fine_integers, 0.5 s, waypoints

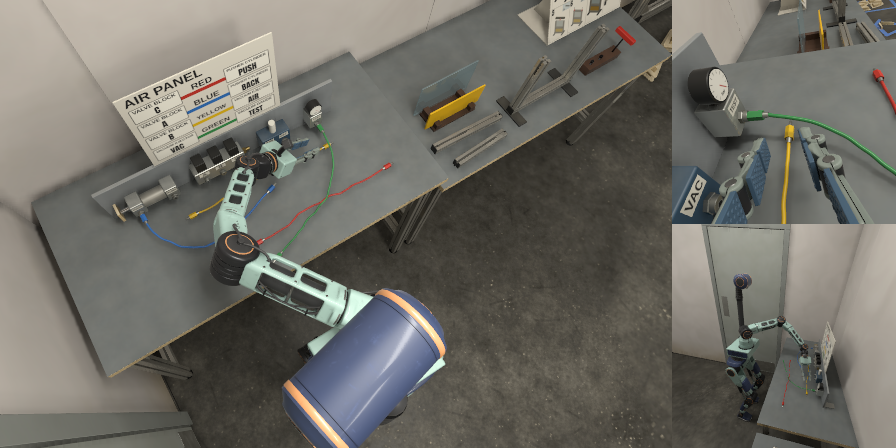R 640 -151 86, 21 -82 -54, -97 -26 1, 37. Base. Camera -42 223 1376, 30 -23 -93, -52 -85 4
63995,-15050,8618,18530,-14124,10027,3665,0,0,0

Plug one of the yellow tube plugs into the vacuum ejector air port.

64122,-17084,5957,17752,-14808,9581,3665,4,-3,-1
